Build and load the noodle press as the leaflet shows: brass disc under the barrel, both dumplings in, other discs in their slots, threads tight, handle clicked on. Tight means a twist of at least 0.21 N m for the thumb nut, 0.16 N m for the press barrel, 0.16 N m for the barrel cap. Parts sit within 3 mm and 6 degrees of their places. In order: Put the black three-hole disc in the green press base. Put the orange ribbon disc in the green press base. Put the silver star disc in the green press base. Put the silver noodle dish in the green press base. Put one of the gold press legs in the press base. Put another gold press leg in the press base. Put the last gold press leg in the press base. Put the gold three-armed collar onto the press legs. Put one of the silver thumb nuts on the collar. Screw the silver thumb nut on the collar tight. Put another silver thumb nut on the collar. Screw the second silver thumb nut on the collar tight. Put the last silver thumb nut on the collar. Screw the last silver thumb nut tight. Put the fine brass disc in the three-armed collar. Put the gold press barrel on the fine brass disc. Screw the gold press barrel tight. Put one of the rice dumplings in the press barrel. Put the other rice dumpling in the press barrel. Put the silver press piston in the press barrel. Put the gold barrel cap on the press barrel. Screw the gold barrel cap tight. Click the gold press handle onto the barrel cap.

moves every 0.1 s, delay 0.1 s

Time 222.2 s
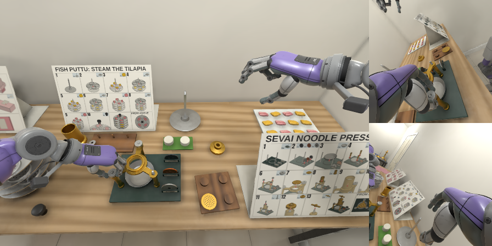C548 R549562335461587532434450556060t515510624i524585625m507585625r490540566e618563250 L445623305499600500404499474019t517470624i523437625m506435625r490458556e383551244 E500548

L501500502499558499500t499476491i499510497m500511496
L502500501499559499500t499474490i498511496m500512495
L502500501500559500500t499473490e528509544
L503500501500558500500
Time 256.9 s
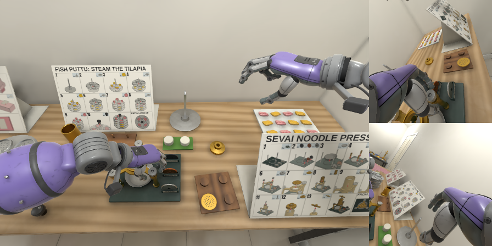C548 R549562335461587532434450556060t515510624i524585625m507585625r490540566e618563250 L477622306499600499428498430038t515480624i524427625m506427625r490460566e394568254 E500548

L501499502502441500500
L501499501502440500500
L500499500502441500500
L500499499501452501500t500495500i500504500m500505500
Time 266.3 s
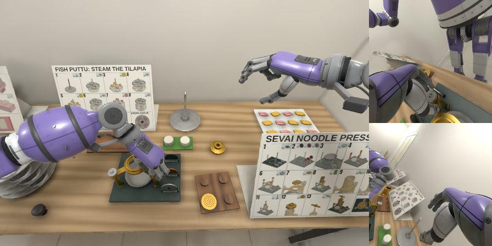C548 R549563335461586532434450556060t515510624i524585625m507585625r490540566e618563250 L477622306499600499406499533038t515480624i524427625m506427625r490460564e404563272 E500548

L501499500501445499500e479503466
L502499500501446499500e490520462
L502499499501446499500e503537458
L501499500502446499500e514542462
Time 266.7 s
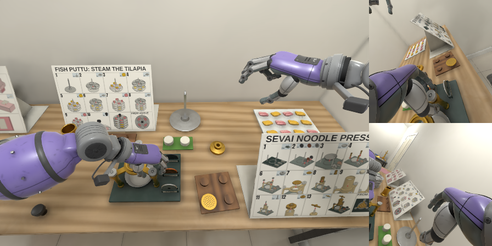C548 R549562335461586532434450556060t515510624i524585625m507585625r490540566e618563250 L478622306499600499415498448038t515480624i524427625m506427625r490460566e396570253 E500548

L500499501502443500500
L500499502502440500500
L500498502502440500500
L500499501501441501500
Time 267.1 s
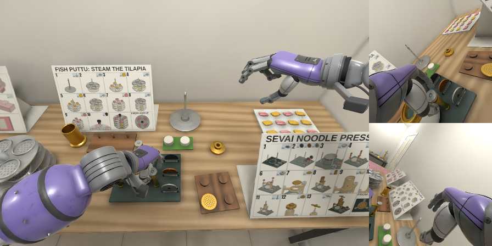C548 R549562335461587532434450556060t515510624i524585625m507585625r490540566e618563250 L477622306500600499480499402038t515479624i524427625m506427625r490460566e409588244 E500548

L500499500501442501500t500498500i500501500m500501500
L501499499501460501500t500493500i500507500m500507500
L501499499501483501500t500492500i500508500m500508500
Lt500492498i499503499m500503499r500500499
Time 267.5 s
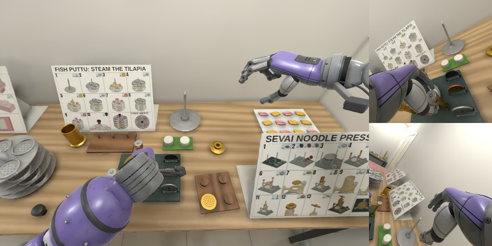C548 R549562335461587532434450556060t515510624i524585625m507585625r490540566e618563250 L477622306500600500535500406029t515475624i524431625m506431625r490460566e426599242 E500548

L499500501500502501500t500501500i500501500m500501500r500501500
L500500501500520500500t500501500m500502500
L500500501500542500500t501486497i499507499m500507498r500500499e450474502
L499500500500555500500t503472490i498513496m499513495r500500497
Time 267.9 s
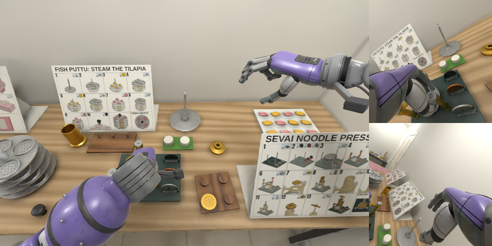C548 R549562335461587532434450556060t515510624i524585625m507585625r490540566e618563250 L477622306500600500518500402025t515474624i524434625m506434625r490460566e424598242 E500548

L499500500500558500500t503464485i498516494m499516493
L500500500499558499500t502466485r500500497
L500500500499560499500t501466485i498517494m500516493r500500497
L500499500499558499500r500500497
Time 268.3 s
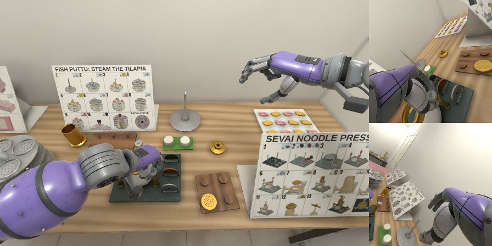C548 R549562335461587532434450556060t515510624i524585625m507585625r490540566e618563250 L477622306498600500439499421019t517470624i524436625m506436624r490460562e402581246 E500548

L500499500499555498500t501467485r500500497e488463532
L500500500499555498500t501468486i498515495m499515494r500499497e497468538
L500500500499555499500t501469487i498514495m499514494
L500500500499556500500t501471488r500499498
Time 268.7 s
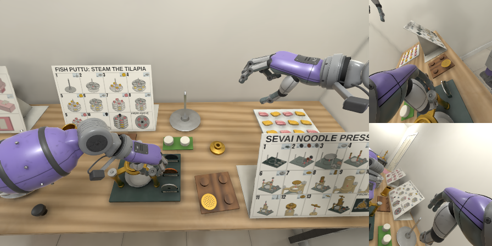C548 R549563335461587532434450556060t515510624i524585625m507585625r490540566e618563250 L477622306499600500401499488019t516470624i524436625m506436624r490459558e396566259 E500548

L500500500499558500500t500472489i497513496r500499499
L501500500499558500500m500513494r500499499
L501500500499558500500t500473490m500513495r500499499
L501500500500558500500r500499499
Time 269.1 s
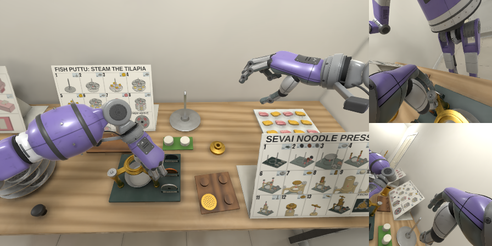C548 R549562335462587532434450556060t515510624i524585625m507585625r490540566e618563250 L478622306500600500431500572019t516470624i523436625m506436624r490458556e411566277 E500548

L500500499500559500500t500473490e539493532
L500500499500543501500t500474490i499512496m500512495
L500500500500521501500
hold
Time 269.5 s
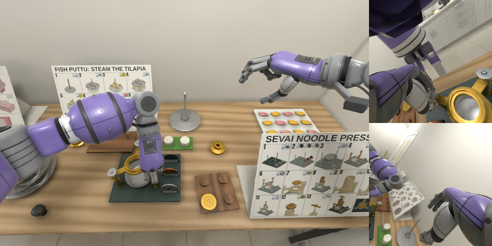C548 R549562335461587532434450556060t515510624i524585625m507585625r490540566e618563249 L477622306500600500483500599020t515471624i524436625m506436625r490457556e421564286 E500548

L500500499
Lt501475491i498511496m500511495
Lt500488497i499505499m500506498
L500500499500499501500t501500500i500499500m499500500
Lt500501500m500499500
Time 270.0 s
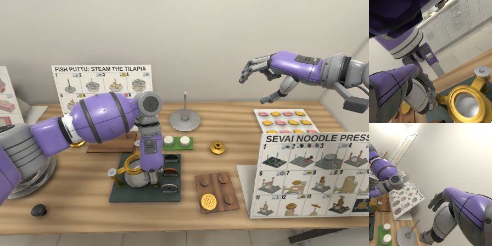C548 R549562335461587532434450556060t515510624i524585625m507585625r490540566e618563250 L478622306500600500485500599021t515472624i524436625m506436625r490457556e422564287 E500548

L500500500500498500500t500501500i500498500m500498500
L500500500500484500500t500501500i500498500m500498500
L500500500500463500500t500502500i500497500m500497500
L499500500500448500500t500507499i500494500m500494500r500501504
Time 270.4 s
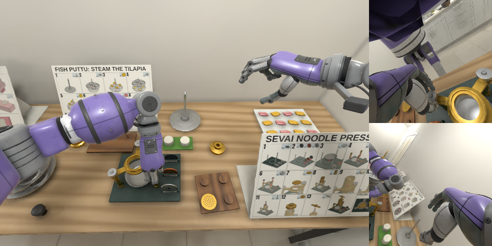C548 R549563335461587532434450556060t515510624i524585625m507585625r490540566e618563250 L478622306499600500476500597025t515474624i524434625m506434625r490457556e420564286 E500548

L499500500500442499500r500502506
L499500500501442499500t500503500i500496500m501496500r500502507e460499464
L500500500501442499500r500501505
L500500500501442499500r500500504
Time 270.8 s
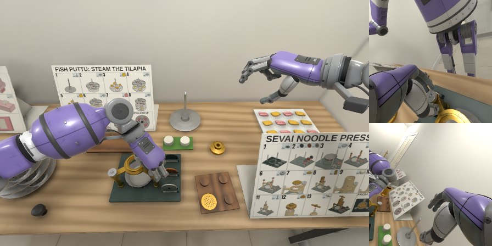C548 R549562335461587532434450556060t515510624i524585625m507585625r490540566e618563250 L477622306499600500410499543037t515480624i524428625m506427625r490460563e402565269 E500548

L500500500501441499500e474500462
L501499499501442499500e486515459
L501499499501444499500e499531457
L501500500501444500500
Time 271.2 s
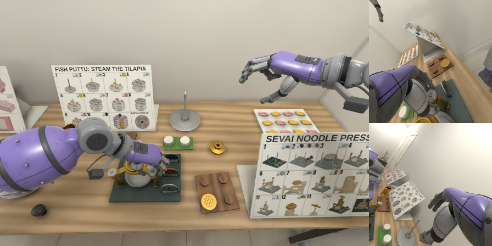C548 R549562335461586532434450556060t515510624i524585625m507585625r490540566e618563250 L477622306499600499404498471037t515480624i524427625m507427625r490459566e396567257 E500548

L500500501501442500500
L500498502502442500500e532542476
L500499501502440500500
L500500501501440501500
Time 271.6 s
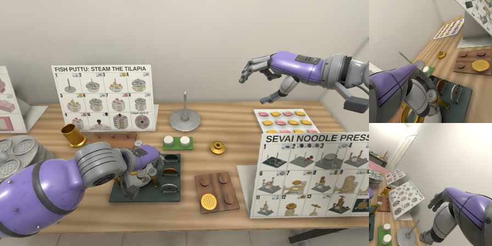C548 R549562335461587532434450556060t515510624i524585625m507585625r490540566e618563250 L477622306500600499464499407037t515480624i524427625m507427625r490459566e408588243 E500548

L500500501501440501500
L501499500501454501500t500495500i500504500m500505500e552527501
L501499499501477501500t500489500i500510500m500511500
L500500500500495501500t500496500i500501500m500501500
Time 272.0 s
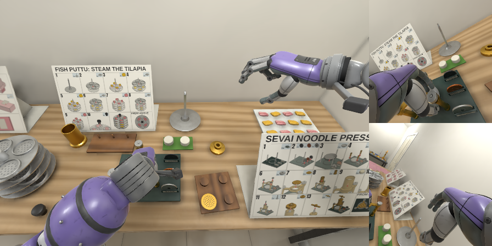C548 R549563335461587532434450556060t515510624i524585625m507585625r490540566e618563250 L477622306501600500535500406032t515477624i524430625m507430625r490459566e427599242 E500548

Lt501484496i499507499m499506498r500500498
L499500500500514501500t503472490i498512496m499512495r500500497
L499500501500535501500t504465484i498517494m499516493r500500497
L499500501500552500500t503467485r500500497
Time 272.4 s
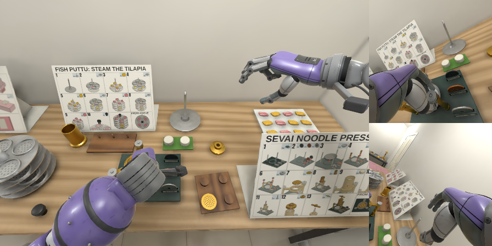C548 R549562335461587532434450556060t515510624i524585625m507585625r490540566e618563250 L477622306499600500523500403020t516470624i523435625m506435624r490459563e420596242 E500548

L499500501500558500500t503466485i498516495m500515494r500500497e440457508
L499500501500558499500r500500497
L500500501499559499500r500500497
L500500500499558499500r500499497
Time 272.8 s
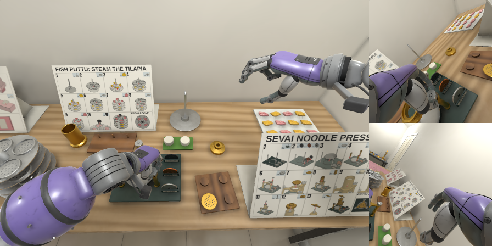C548 R549562335461587532434450556060t515510624i524585625m507585625r490540566e618563250 L477622306499600500445499417019t516469624i524435625m506436624r490459559e400578247 E500548

L500500500499556499500t502468486i497515495m500514494
L500500501499556499500t502470487i497514495r500499498
L500500500499557499500t502471488m500513495r500499499
L500500500499558499500
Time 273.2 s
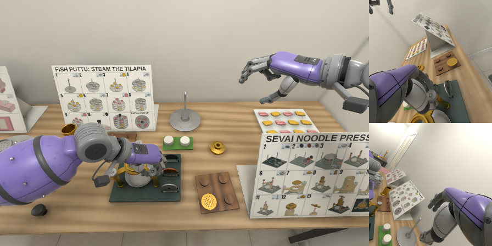C548 R549563335461587532434450556060t515510624i524585625m507585625r490540566e618563250 L477622306499600500402499483019t516470624i524435625m506436624r490458556e398569260 E500548

L501501500499559499500i498514496r499499499
L501501500499559500500
L501501499500559500500
L501501499500558500500t502472489i497513496m499512495
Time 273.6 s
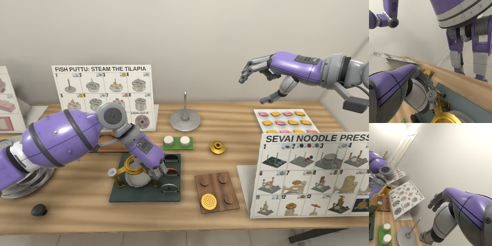C548 R549563335462587532434450556060t515510624i524585625m507585625r490540566e618563250 L477622307500600500415500553019t516470624i524436625m507435624r489457556e407570271 E500548

L500501499500559501500t502473489i497512496
L500500499500549501500t502474490e531491527
L500500499500527501500m500511496
L500500499500508501500
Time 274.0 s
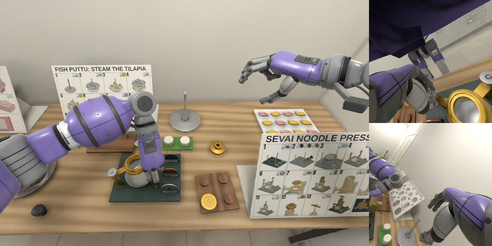C548 R549563335461587532434450556060t515510624i524585625m507585625r490540566e618563249 L477622307500600500478500598019t516470624i523436625m506436624r489457555e421567284 E500548

hold
hold
L500500500500500500500
hold
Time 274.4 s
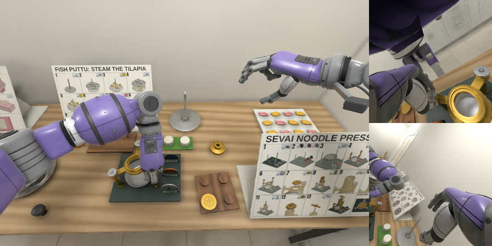C548 R549562335461587532434450556060t515510624i524585625m507585625r490540566e618563250 L478622307500600500485500599019t516470624i523436625m506436625r489457555e423567286 E500548

hold
hold
L500500499t500483494i499508497m500507497
L500500498501499501500t500496499i500502499m500502499e497496501
L500500498500498501500t500501500i500499500m500499500e496493502
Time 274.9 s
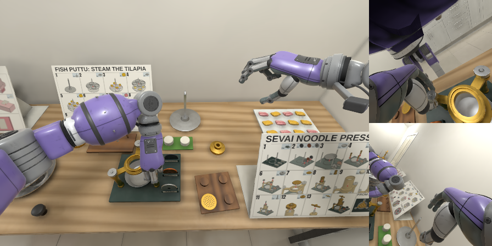C548 R549563335461587532434450556060t515510624i524585625m507585625r490540566e618563250 L478622307500600500485500599020t516471624i524435625m506436624r489457555e423567286 E500548

L500500499500494500500t500501500i500498500m500498500e495494501
L500501500500476500500i500497500m500497500
L500501500500456500500t500501499i500497500m500497500
L499500499500444500500t500507500i500493501m500493501r500501503
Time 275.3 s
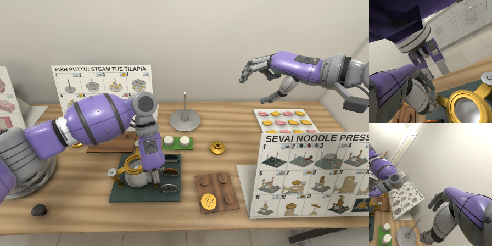C548 R549563335461587532434450556060t515510624i524585625m507585625r490540566e618563250 L478622306499600500463500593025t515473624i524433625m506433624r489457555e420565285 E500548

L499500499501441500500t500507500i500495500m500495500r501502506
L499500500501442499500i500497500m501497500r501503507
L499500501501441499500t500501500m501499500r500501506
L500499501501443499500r500500504
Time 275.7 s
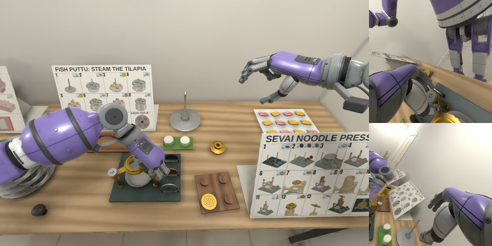C548 R549562335461586532434450556060t515510624i524585625m507585625r490540566e618563250 L477623306498600500403498524038t515480624i524427625m506428625r490460563e401567267 E500548

L501499500501445499500r500500503e479502464
L501500499501443499500e490520459
L501500499501442499500e503533458
L500500500501441499500
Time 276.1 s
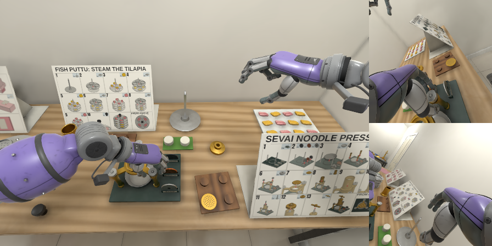C548 R549563335461587532434450556060t515510624i524585625m507585625r490540566e618563249 L477623306499600499410498456037t515480624i524427625m507427625r490460566e396569255 E500548

L500498502502441500500
L500500501501441500500
L500499502502441500500
L500499501501440501500
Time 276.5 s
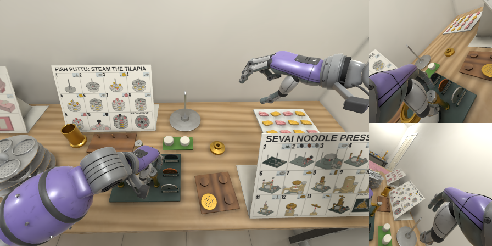C548 R549562335461587532434450556060t515510624i524585625m507585625r490540566e618563250 L477623306501600499482499402037t515480624i524427625m507427625r490460566e411590242 E500548

L500499500501443501500t500499500i500501500m500502500
L500499500501462501500t500493500i500507500m500507500
Lt500489500i500511500m500510500
Lt500493499i500503499m500503499
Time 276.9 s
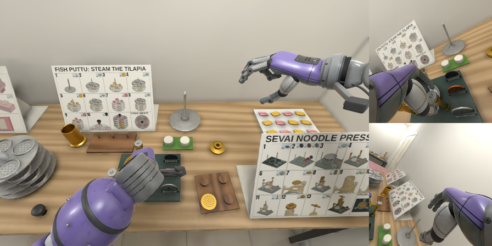C548 R549562335461587532434450556060t515510624i524585625m507585625r490540566e618563250 L477622306501600500536500407029t515476624i524432625m507432625r490460566e427600241 E500548

L499501500500503501500t500502500i500501500m500501500
L500501500500522501500t500492498i499504499m500504499
L500500500499544501500t502477493i498512497m499512496r500500497
L499500500499555500500t503465486i498518494m499517493e438462506
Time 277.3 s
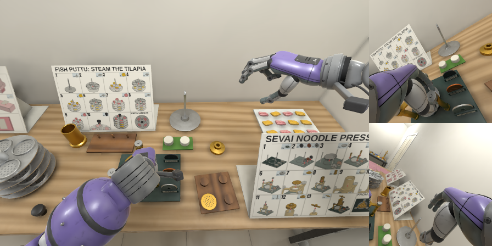C548 R549562335461587532434450556060t515510624i524585625m507585625r490540566e618563250 L477622306499600500507500400021t516472624i523436625m506436625r490460565e419596241 E500548

L499500500500559499500r500500497
L499499500500559499500t502466485i497518494m499516493r500500497
L499500500499559499500
L499500500499557499500t502468487i497517494r500500497
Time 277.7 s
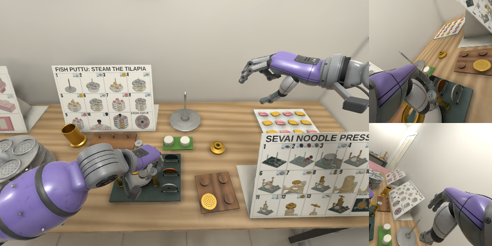C548 R549563335461587532434450556060t515510624i524585625m507585625r490540566e618563250 L478623306498600500438499422019t517470624i524437625m505437625r490460561e402582245 E500548

L499500500499556499500t501472489i498516495m501514494r500499497
L499500501499556499500t500474490i498515495m501513495
L499500500499557499500t500476491i497513495m501512495r500499498
L500500500499559500500t500478492i497512495m500512495r500499498
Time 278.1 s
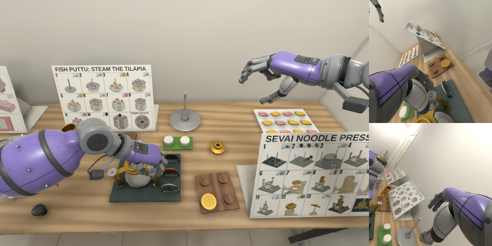C548 R549563335461587532434450556060t515510624i524585625m507585625r490540566e618563250 L477623306499600500400499490019t517470624i524436625m506436625r490459558e397570257 E500548

L500500500499559500500t500480493i498512496m500511495
L500500500499559500500r500499499
L500500500500558500500t500476492i498513496m500512495r500499499
L500500500500558500500t500475491m500513495
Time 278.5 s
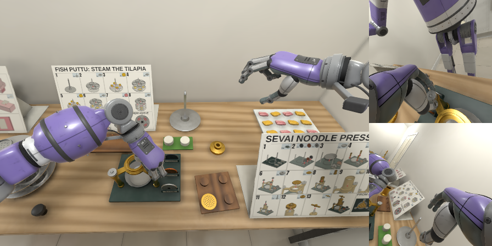C548 R549563335462587532434450556060t515510624i524585625m507585625r490540566e618563250 L477623306500600500435500576019t516471624i524437625m506436625r490457556e413570276 E500548

L500500500500556501500t501475491e535489533
L500500500499538501500
L500500500499517501500m499512495e510492511
hold
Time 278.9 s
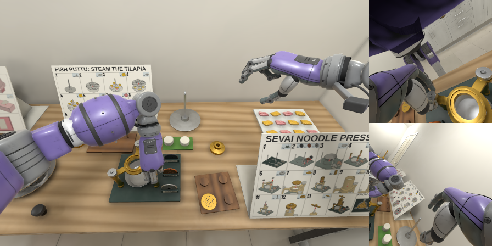C548 R549563335461587532434450556060t515510624i524585625m507585625r490540566e618563250 L477623306500600500484500599019t515471624i524437625m506436625r490457556e422567285 E500548

Lt501476491i498512496
Lt501480493i498510497m500510496
L500500499500499500500t500491498i499504499m500504499
Lt500501500i500499500m500499500
L500500500501499500500i500499500
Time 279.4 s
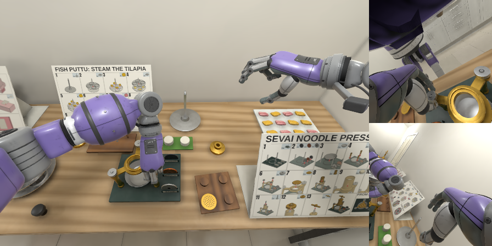C548 R549563335461587532434450556060t515510624i524585625m507585625r490540566e618563250 L477622306499600500485500599020t515472624i524437625m505436625r490457556e423566286 E500548

L500500500501497500500t500501500i500498500m500498500
L500500500500480500500t500501500i500498500m500498500
L500500500500459500500t500504500i500495500m500495500r500500501
L500500500500446500500t500506500i500493500m501493500r500502505
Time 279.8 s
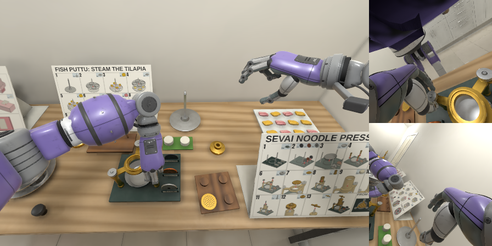C548 R549563335461587532434450556060t515510624i524585625m507585625r490540566e618563250 L477622306499600500474500596025t515474624i524435625m505434625r490457556e420566284 E500548

L500500500500442499500r500503506
L500500500501441499500t500502500r500502506e461499463
L500500500501441499500r500500505
L500499500501442499500i500499500r500500504
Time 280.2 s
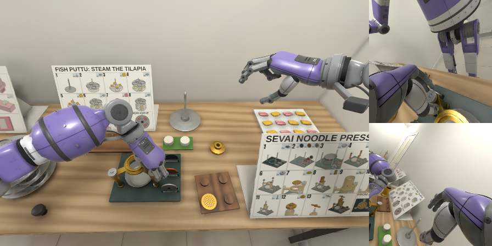C548 R549562335461586532434450556060t515510624i524585625m507585625r490540566e618563250 L477623306498600500413499549037t515479624i524428625m506427625r490460562e406568271 E500548

L500500500500444499500
L501499499501445499500e488514462
L501500499501445499500e499528460
L501500499501445499500
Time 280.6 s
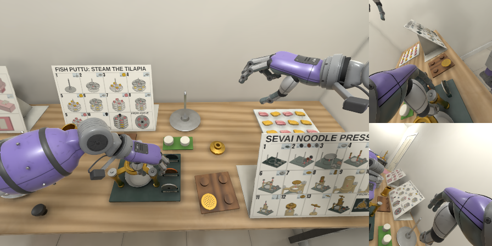C548 R549563335461587532434450556060t515510624i524585625m507585625r490540566e618563250 L477623306499600499408498460037t515479624i524427625m506427625r490460566e397572252 E500548

L500499501501442500500
L501498502502441500500
L501499501502440500500
L500499501501441501500
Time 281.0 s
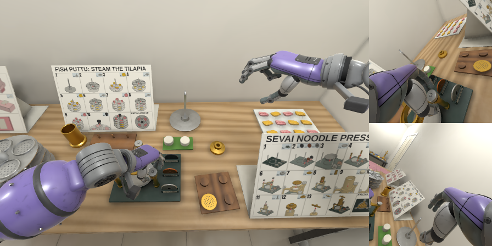C548 R549562335461587532434450556060t515510624i524585625m507585625r490540566e618563250 L477622306500600499466499406037t515479624i524427625m506427625r490460566e409588243 E500548

L500500500501440501500
L500499500501456501500t500494500i500506500m500506500
L501500499500479501500t500489500i500511500m500511500
Lt500489500i500512500m500512500
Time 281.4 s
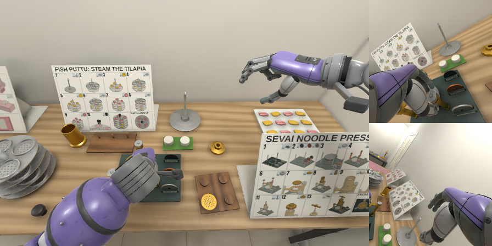C548 R549562335461587532434450556060t515510624i524585625m507585625r490540566e618563250 L477622306501600500532500405035t515478624i524428625m506428625r490460566e426599241 E500548

Lt501497499i499501499m500501499
L500501500500515501500t502483494i498505497m499506496r500500498
L500501500500538501500t503470487i498512495m499512493r500500497
L499500500500554500500t503466485i498516495m499515493r500500497e438464503
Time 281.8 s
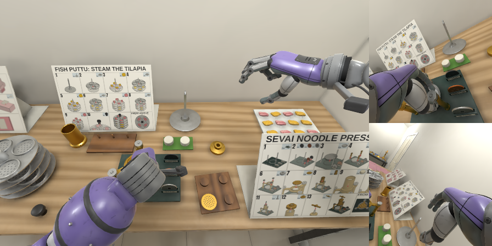C548 R549562335461587532434450556060t515510624i524585625m507585625r490540566e618563250 L477623306499600500522500402021t516471624i523435624m506435624r490460565e421596241 E500548

L499499501500558499500i498517495m500516494r500500497
L500499501499559499500r500500497
L500500500499559499500r500500497
L500500500499552498500r500499497
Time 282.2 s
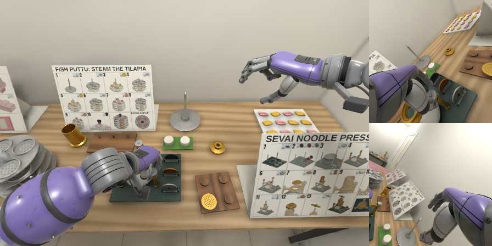C548 R549563335461587532434450556060t515510624i524585625m507585625r490540566e618563250 L477623306498600500443499418019t516470623i524436625m506436625r490460560e400579247 E500548

L500499500500545498500
L500499500500539499500
L501500500499536500500r500499498
L501500500499536500500
